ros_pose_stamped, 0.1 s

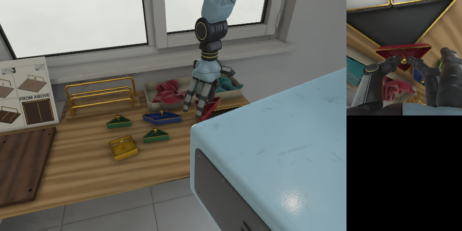R 679 -152 126, 0 0 -100, -37 93 0, 9, tips 0 -18 175, 30 98 175, 0 14 178, -30 98 175. Camera 63 298 611, 72 -35 -60, -46 -89 -4
pose: {position: {x: 0.6789, y: -0.1518, z: 0.1257}, orientation: {x: -0.188, y: 0.982, z: 0.002, w: 0.000}}
gripper: {position: 0.0092}
thumb: {thumb_x: 0.0000, thumb_y: -0.0180, thumb_z: 0.1752}
index: {index_x: 0.0303, index_y: 0.0984, index_z: 0.1754}
middle: {middle_x: 0.0000, middle_y: 0.0145, middle_z: 0.1776}
ring: {ring_x: -0.0303, ring_y: 0.0983, ring_z: 0.1754}

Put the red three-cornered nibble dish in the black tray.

pose: {position: {x: 0.6808, y: -0.1742, z: 0.1115}, orientation: {x: -0.205, y: 0.979, z: 0.002, w: 0.000}}
gripper: {position: 0.0000}
thumb: {thumb_x: 0.0000, thumb_y: 0.0004, thumb_z: 0.1668}
index: {index_x: 0.0303, index_y: 0.0983, index_z: 0.1755}
middle: {middle_x: 0.0000, middle_y: -0.0122, middle_z: 0.1640}
ring: {ring_x: -0.0303, ring_y: 0.0983, ring_z: 0.1755}
